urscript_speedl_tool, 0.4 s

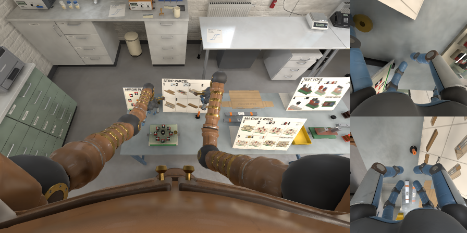R 237 869 525, -1 100 0, 71 0 71, 46, tips 0 -32 179, 32 0 179, 0 33 179, -32 0 179. L -203 1076 579, -6 99 -15, 92 -1 -39, 20, tips 0 20 179, 146 0 157, 0 -19 179, -146 0 158. Base. Head 0 63. Camera 1105, 0 89 45, 100 0 0

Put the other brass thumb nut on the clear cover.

speedl(in_tool([0.000, 0.000, 0.000, 0.00, 0.00, 0.00]), a=5) # right
rq_move(196) # right
set_thumb([0.000, 0.000, 0.000]) # right
set_index([0.000, 0.000, 0.000]) # right
set_middle([0.000, 0.000, 0.000]) # right
set_ring([0.000, 0.000, 0.000]) # right
speedl(in_tool([-0.024, 0.000, 0.004, 0.01, 0.01, 0.04]), a=5) # left
rq_move(229) # left
set_thumb([0.000, 0.000, 0.000]) # left
set_index([0.000, 0.000, 0.000]) # left
set_middle([0.000, 0.000, 0.000]) # left
set_ring([0.000, 0.000, 0.000]) # left
set_base([0.000, 0.000, 0.000])
set_head([0.00, 0.00])
